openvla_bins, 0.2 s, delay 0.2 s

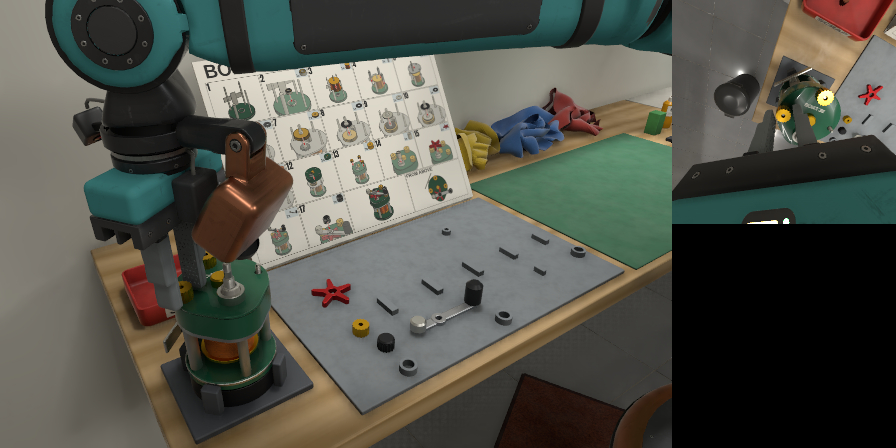R -139 54 464, 2 87 49, 38 -46 80, 26. Camera 409, -2 -87 -49

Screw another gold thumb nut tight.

128 128 128 128 132 130 0
